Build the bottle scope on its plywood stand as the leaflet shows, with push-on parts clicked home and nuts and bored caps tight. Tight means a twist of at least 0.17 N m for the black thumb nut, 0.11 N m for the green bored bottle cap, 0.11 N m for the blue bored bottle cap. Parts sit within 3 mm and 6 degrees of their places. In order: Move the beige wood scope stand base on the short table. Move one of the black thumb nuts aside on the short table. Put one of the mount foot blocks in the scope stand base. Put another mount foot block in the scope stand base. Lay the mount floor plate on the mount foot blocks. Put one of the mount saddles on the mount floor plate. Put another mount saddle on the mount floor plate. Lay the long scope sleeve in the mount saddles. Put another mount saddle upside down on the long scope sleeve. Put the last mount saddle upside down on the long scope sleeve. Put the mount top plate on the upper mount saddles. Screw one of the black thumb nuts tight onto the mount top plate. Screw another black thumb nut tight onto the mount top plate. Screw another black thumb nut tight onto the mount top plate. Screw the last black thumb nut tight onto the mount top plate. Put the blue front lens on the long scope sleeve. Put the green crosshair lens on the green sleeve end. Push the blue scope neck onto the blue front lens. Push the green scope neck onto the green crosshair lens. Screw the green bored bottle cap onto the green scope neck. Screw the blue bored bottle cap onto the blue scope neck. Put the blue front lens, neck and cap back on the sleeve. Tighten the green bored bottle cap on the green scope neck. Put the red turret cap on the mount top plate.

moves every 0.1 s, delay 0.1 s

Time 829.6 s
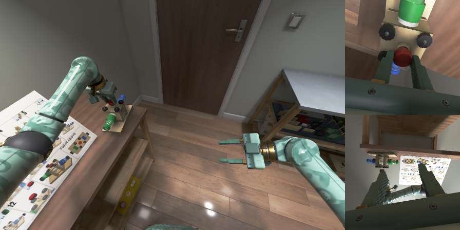C547 R542616312413545521490526404054e612597232 L422613377501597525401498510030e404580296 E503548

L500500500
L500500500500500500490
L500503500501500500500
L501506500
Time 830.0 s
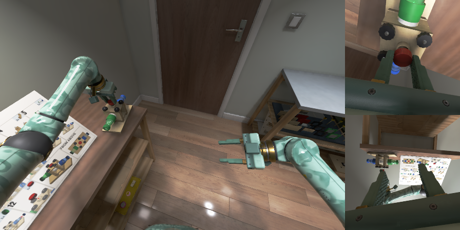C547 R542616312413545521490526404054e612597232 L422614378501597525401498510030e404580296 E503548

L500507499
L500507499
L500507500
L500506500
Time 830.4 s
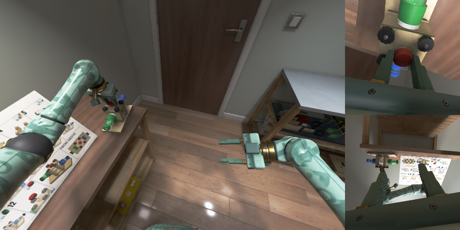C547 R542616312413545521490526404054e612597232 L422617378501597526401498510030e404581296 E503548

L500505500
L500504499
L500504500
L500506500
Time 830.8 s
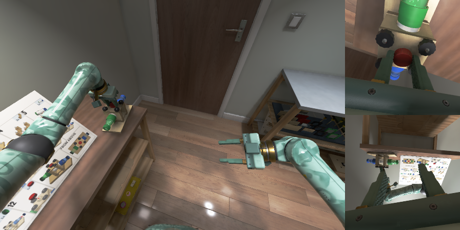C547 R542615312413545521490526404054e612597232 L422619378501597526401498510030e404582295 E503548

L500507500
L500508500
L500508500
hold
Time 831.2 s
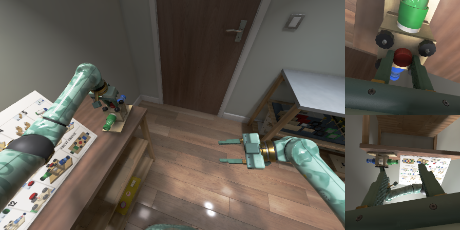C547 R542616312413545521490526404054e612597233 L422619378501596526401498510030e404582296 E503548

hold
L500506500
L500503500
L500501500
L500498500
hold
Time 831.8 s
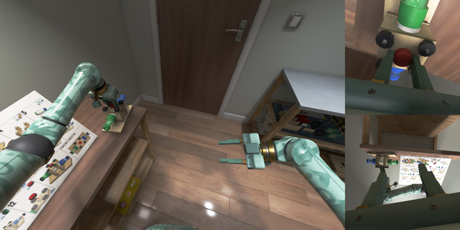C547 R542616312413545521490526404054e612597232 L422619378501597525401498510030e404582295 E503548

hold
L500499500
L500499500501500500514
L500499500501500500507
hold
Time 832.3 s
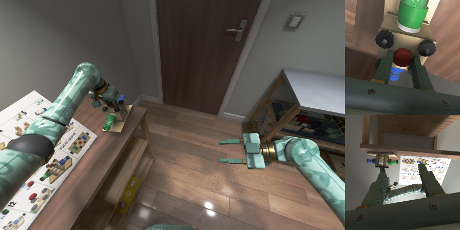C547 R542615312413545521490526404054e612597232 L422619378501597526400498510040e404582295 E503548

hold
L500499500
L500492499
L500482499500500500503
L500474497
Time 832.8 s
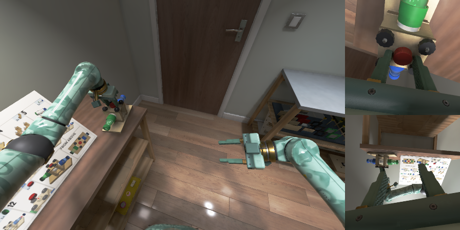C547 R542616312413545521490526404054e612597232 L422617377501597526401498510038e404581296 E503548

L501469493500500500528
L502469480
L504469467500500500530
L505470459
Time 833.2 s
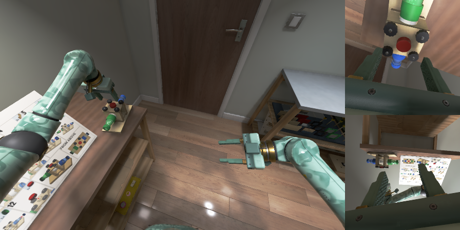C547 R542616312413545521490526404054e612597232 L423604372501596527400498510082e398578293 E503548

L505472459499500500513
L504478468
L503485477e486489494
L501493488
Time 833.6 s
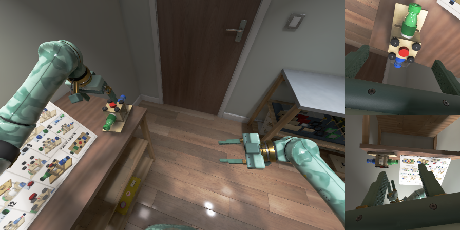C547 R542615312413545521490526404054e612597232 L424592357500596527400498510109e388573289 E503548

hold
hold
L501500499499501500500
hold
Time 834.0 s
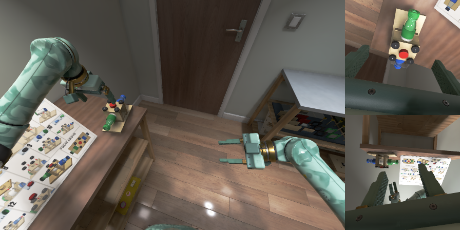C547 R542616312413545521490526404054e612597232 L425592355501596526400498510109e387573289 E503548

hold
hold
hold
hold
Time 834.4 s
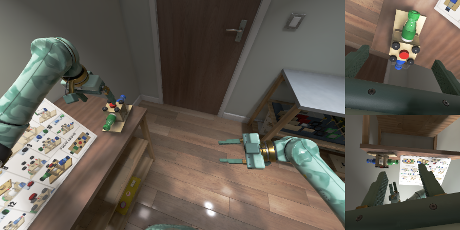C547 R542616312413545521490526404054e612597232 L425592355501597526401498510109e387572289 E503548

hold
hold
hold
hold
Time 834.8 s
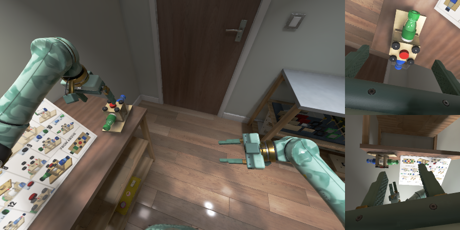C547 R542616312413545521490526404054e612597232 L425592355501597526401498510109e387572289 E503548

done
